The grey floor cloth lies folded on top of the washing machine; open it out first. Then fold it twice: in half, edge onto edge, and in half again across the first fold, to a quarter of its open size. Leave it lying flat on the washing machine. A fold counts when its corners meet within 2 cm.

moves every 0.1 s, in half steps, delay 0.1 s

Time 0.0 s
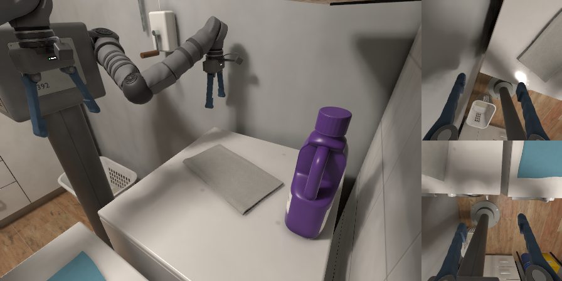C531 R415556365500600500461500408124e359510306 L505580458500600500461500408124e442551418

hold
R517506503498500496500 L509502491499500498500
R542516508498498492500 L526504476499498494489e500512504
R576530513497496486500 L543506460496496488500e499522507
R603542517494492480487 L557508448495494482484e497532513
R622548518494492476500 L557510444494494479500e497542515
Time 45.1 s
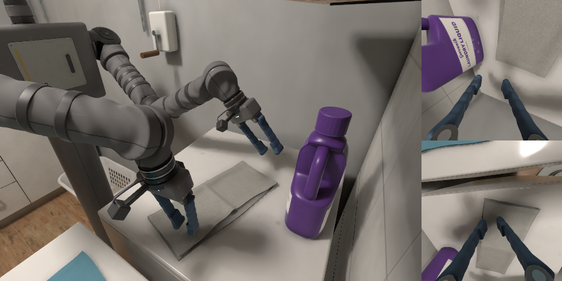C531 R484605327517598505413512548029e393520330 L546590382558578479454553572050e445576436

R487488505477458503500 L530454541475504495500
R485490506475458504500 L518470527
R485492506475456504504 L509484513492502497500
R483494506477456503500
R482496505477458503500e493464499
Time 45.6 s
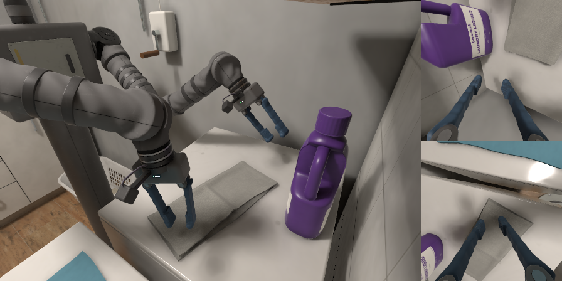C531 R482602328515599493403516517033e392514330 L550583388560573467458563565050e447578441

R480496506477458503500
R483498506476458501505
R481500507477456503500
R483502506477458503500
R483502506477458503500
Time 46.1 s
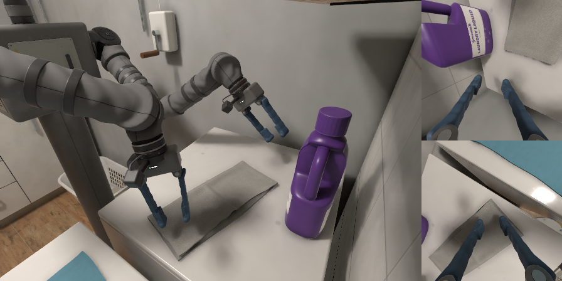C531 R478602329518597482402515485038e390507329 L550583388560573467458564565050e447579441

R483506506477458503500
R483508506477456503500e491486496
R485510506477456503500e491494491
R488512506476458501500e491500491
R489512505476458501500e493504490
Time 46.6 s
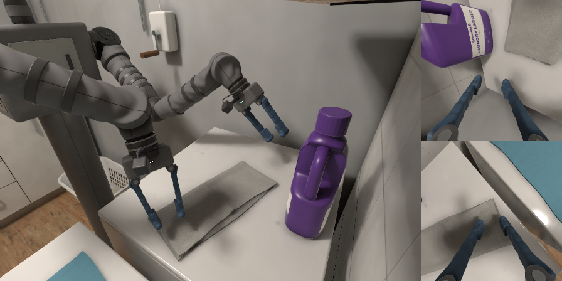C531 R475603330523593472412508454038e389503329 L550583388560573467458564565050e447579441

R493512504479464502500e493510490
R496512502483470502500e495510491
R498508501489480501500e497508495
hold
hold
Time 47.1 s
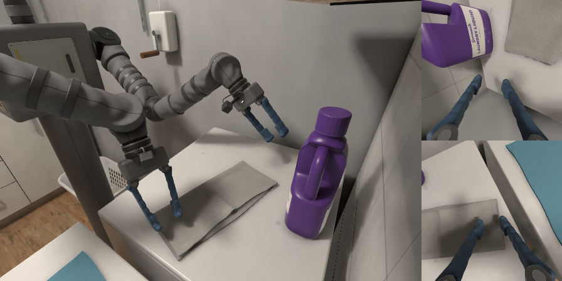C531 R473605331530589466424500435038e387504327 L550583388560573467458564565050e447579441

hold
hold
R501518502
R504532503
R502540504
R503534501
